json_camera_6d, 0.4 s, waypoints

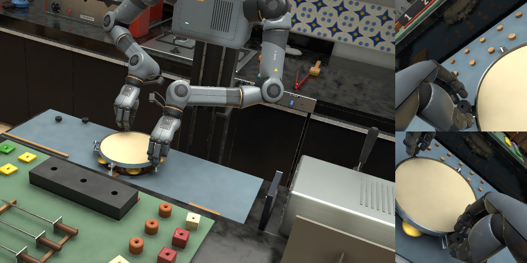R -254 -30 1507, -12 87 49, -38 41 -83, 19, tips 16 28 123, 25 64 124, 6 62 123, -14 43 57. L -133 80 1345, -15 86 48, 26 -43 86, 26, tips 17 -26 124, 25 -68 125, 6 -68 125, -13 -40 66. Base. Camera 815, 14 -87 -48
{"right": {"position": [-0.254, -0.030, 1.507], "rotation": [0.919, 0.284, -0.275, -0.375, 0.413, -0.830], "gripper": 0.019, "thumb": [0.016, 0.028, 0.123], "index": [0.025, 0.064, 0.124], "middle": [0.006, 0.062, 0.123], "ring": [-0.014, 0.043, 0.057]}, "left": {"position": [-0.133, 0.080, 1.345], "rotation": [-0.953, -0.255, 0.164, 0.264, -0.434, 0.861], "gripper": 0.026, "thumb": [0.017, -0.026, 0.124], "index": [0.025, -0.068, 0.125], "middle": [0.006, -0.068, 0.125], "ring": [-0.013, -0.040, 0.066]}, "base": [0.000, 0.000, 0.000]}

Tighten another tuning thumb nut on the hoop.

{"right": {"position": [-0.256, -0.029, 1.506], "rotation": [0.854, 0.344, -0.390, -0.503, 0.359, -0.786], "gripper": 0.025, "thumb": [0.016, 0.024, 0.123], "index": [0.025, 0.068, 0.124], "middle": [0.006, 0.067, 0.123], "ring": [-0.014, 0.041, 0.057]}, "left": {"position": [-0.133, 0.082, 1.345], "rotation": [-0.982, -0.181, 0.052, 0.131, -0.458, 0.879], "gripper": 0.005, "thumb": [0.017, -0.029, 0.124], "index": [0.025, -0.062, 0.125], "middle": [0.006, -0.065, 0.124], "ring": [-0.013, -0.040, 0.066]}, "base": [0.000, 0.000, -0.001]}
